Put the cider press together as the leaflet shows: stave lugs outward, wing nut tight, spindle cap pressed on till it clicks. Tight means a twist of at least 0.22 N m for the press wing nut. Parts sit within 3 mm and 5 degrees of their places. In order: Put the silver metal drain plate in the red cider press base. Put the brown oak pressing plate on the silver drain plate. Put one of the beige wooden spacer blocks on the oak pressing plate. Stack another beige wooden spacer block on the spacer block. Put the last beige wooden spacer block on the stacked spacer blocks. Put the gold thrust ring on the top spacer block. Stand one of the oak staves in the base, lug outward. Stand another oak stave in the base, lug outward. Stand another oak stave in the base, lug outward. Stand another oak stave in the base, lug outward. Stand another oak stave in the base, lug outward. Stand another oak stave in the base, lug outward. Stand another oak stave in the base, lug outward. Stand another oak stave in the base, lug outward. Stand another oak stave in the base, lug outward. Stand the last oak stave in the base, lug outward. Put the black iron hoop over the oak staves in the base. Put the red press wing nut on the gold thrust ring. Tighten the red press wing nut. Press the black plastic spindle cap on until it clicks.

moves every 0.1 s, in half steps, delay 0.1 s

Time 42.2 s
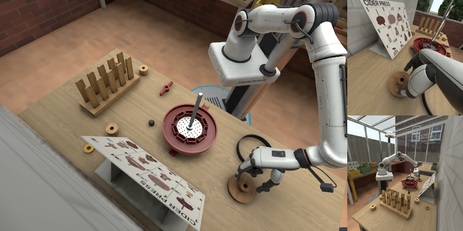C557 R590673290481591463412501547040t521524677i521609678m509562605r486557593l469556584e615573391

hold
hold
R499512502
R499526502
R498532503
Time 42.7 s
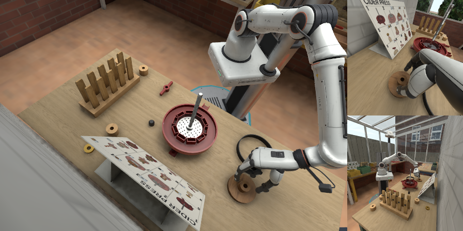C557 R589675290481591463412501547040t521524677i521609678m509562605r486557593l469556584e615573391

R500528504t500505500i500496500
R501520503t500507500i500494500
R500512500t500507500i500493500
Rt500505500i500493500
Rt500504500i500493500
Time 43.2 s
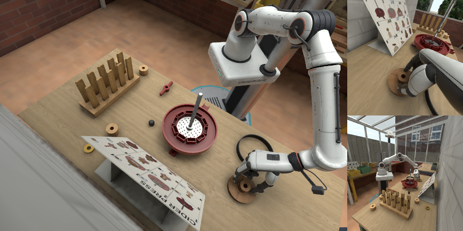C557 R589681290481591463412501547028t521532677i521601679m509562605r486557593l469556584e615577389

Rt500504500i500493500
Rt500504500i500493500
Rt500505500i500493500
Rt500505500i500498499
R499500502t500503499i500494498
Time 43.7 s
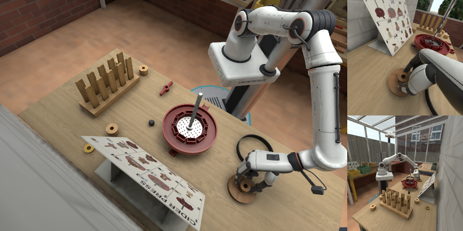C557 R589681290481591463412501547020t521537677i522595679m509562605r486557593l469556584e615577389

Rt501508498i501488497m500500497r500500497l501500498
Rt501513497i502483496m500499495r500500496l501501496
Rt501515497i502483496r500500496
Rt501516496m500500495r500500496l501501496
Rm500500495r500500496l501501497
R501494503m500500496r500501496l500501497
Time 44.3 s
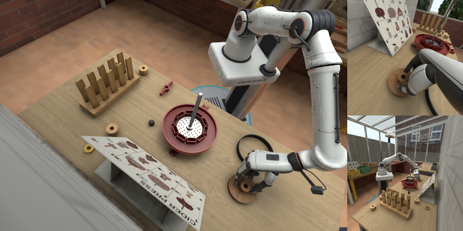C557 R589681290481591463412501547019t521537677i521592678m509562600r486557588l470557580e615577389

R498472503t501515497m500500496r500501496l500501497
R496444507m500500496r500501496l500501497
R484420519m500500496r499501496l500501497
R475408532t502516496m500501496l500501497
R464400542r499502498
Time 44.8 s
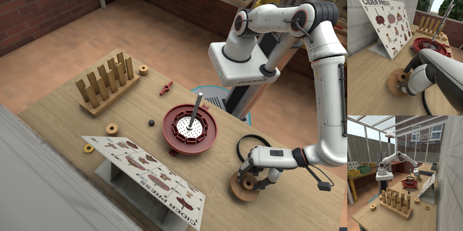C557 R588671292482591463412501547019t521536677i521592678m510562592r486558582l470559574e614570392

R461402547m500502498
R458406549
R457410551r500502499
R455410550503502502500
R451408553
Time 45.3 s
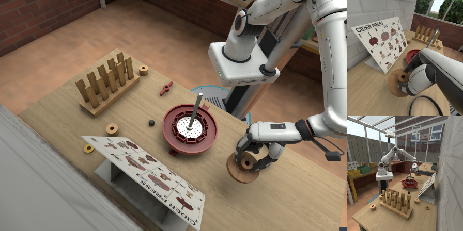C557 R577643305482591462411502546020t521537677i521592678m510564589r486561580l469559572e607548412

R453408554
R454410555
R452412558501500503500
R449416560
R446416561
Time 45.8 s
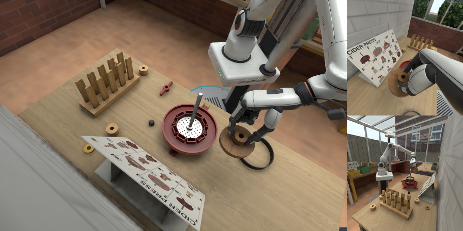C557 R565622318482591463411501546020t521537677i521592678m510564589r486561579l469559572e603539427

R447420559503502502500
R445424563
R440432567
R434444575500502500500
R433460576498502499500
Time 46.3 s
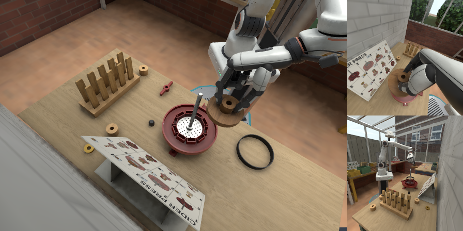C557 R551602335481591464411500546020t521537677i521592678m510564589r486561579l469559572e600532446

R434484575t501515497
R443508566500502500500
R464526542500502500500
R484528516
R497518501
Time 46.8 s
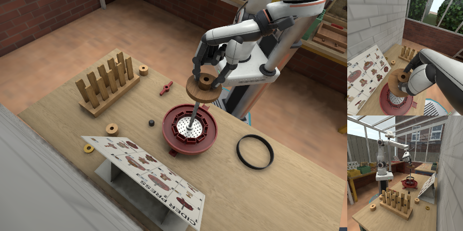C557 R535600352483591462411502546020t521537677i521592678m510564589r486561579l469559572e601530461

hold
R501498503499500502500
R501498503
hold
hold
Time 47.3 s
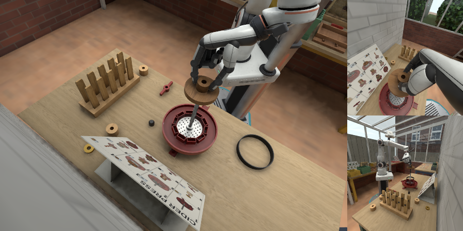C557 R535602352482591462412501547020t521537677i521592678m510564589r486561579l469559572e600530461

hold
R501500503
R500504500
R501506498
R500508500
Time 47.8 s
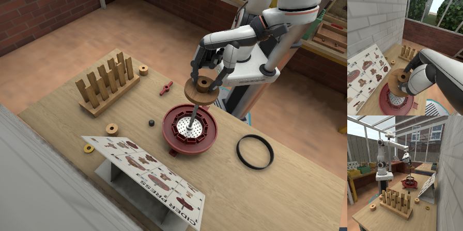C557 R535603351482591463411501547020t521537677i521592678m510564589r486561579l469559572e600530460

R501508503
R501506503t501516496
R501506503
R501508503
R501508503
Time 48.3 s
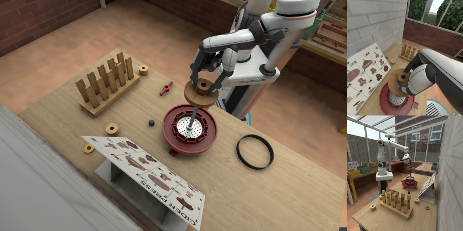C557 R535605351482591462411501547020t521537677i521592678m510564589r486561579l469559572e600530460

R499508502
R499506502
hold
hold
hold
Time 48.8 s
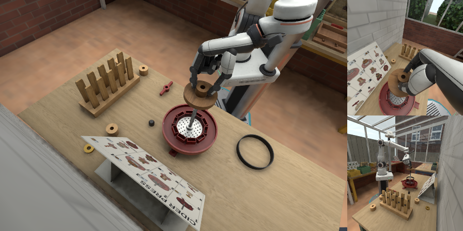C557 R535608351482591463411501547020t521537677i521592678m510564589r486561579l469559572e600531459

hold
R501524503
R501554503
R501574503
R501576503
R500578504
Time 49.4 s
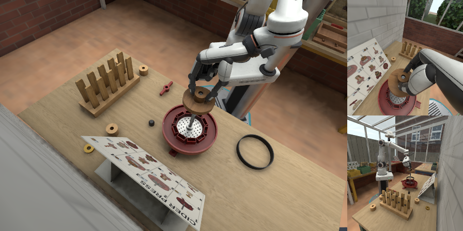C557 R535618351482591463412501547020t521537677i521592678m510564589r486561579l469559572e599531456

R500578504
R500578504
R500580504
R499580502
R499576502
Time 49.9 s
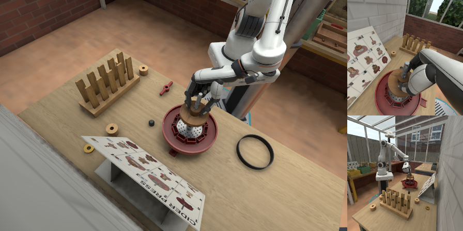C557 R535640351482591463411501546020t521537677i521592678m510564589r486561579l469559572e597532447

R500564504
R500552504
R499540502
R499532502t501512497i502489497
R499520502t500504499i500496499
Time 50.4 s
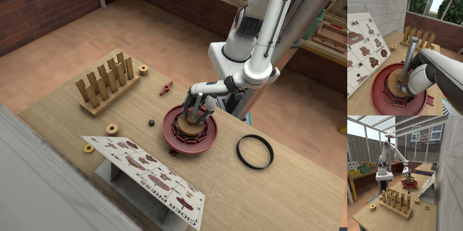C557 R535657351482591462411501547020t520536677i521592678m510564589r486561579l469559572e594536436

R501510503t500499500i500501500
R501502503
Rt501499500i500502500
Rt500498500i500502500
Rt500495500i500507500m500499502r500499502l500499502
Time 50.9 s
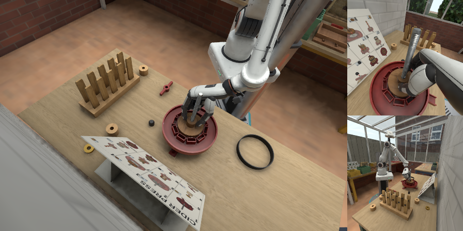C557 R535660351482591462411501547024t520534677i521595678m510564589r486561579l469559572e594536434

Rt501490500i500512500m500500503r500500505
Rt501493500m499497511r500498505l501497507
Rt501498500i500505500m499497511r500495506l501499504
Rm499499510r500497506l501498507
R501494503m500501505r500500503l501499506
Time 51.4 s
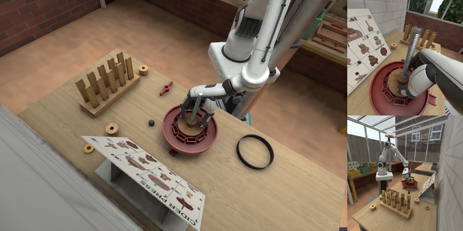C557 R535660351482591462411501547036t521526677i521606678m509561601r486557587l469557578e594536434

R502472504r500500503l501498504
R506448510m500501502r500500503l500500502
R513430529r500500503
R513430549500498500500t500498500i500502500m500500501r500500503
R483452564500492500500t500492500i500507500r500500502
